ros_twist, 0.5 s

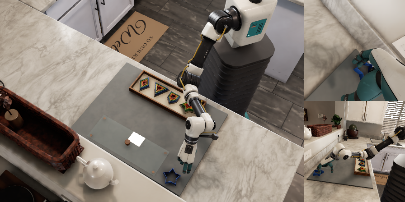R 516 -527 78, 0 1 -100, 81 -59 0, 77, tips 15 1 125, 23 93 125, 6 93 125, -10 40 66, -21 39 59. Base. Camera 1041 -912 1642, -50 18 -85, 33 94 1

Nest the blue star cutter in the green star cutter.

twist: {linear: {x: 0.045, y: -0.170, z: -0.025}, angular: {x: -0.01, y: 0.00, z: -0.85}}
gripper: {position: 0.077}
thumb: {thumb_x: 0.000, thumb_y: 0.000, thumb_z: 0.000}
index: {index_x: 0.000, index_y: 0.000, index_z: 0.000}
middle: {middle_x: 0.000, middle_y: 0.000, middle_z: 0.000}
ring: {ring_x: 0.000, ring_y: 0.000, ring_z: 0.000}
little: {little_x: 0.000, little_y: 0.000, little_z: 0.000}
cmd_vel: {linear: {x: 0.000, y: 0.000}, angular: {z: 0.000}}
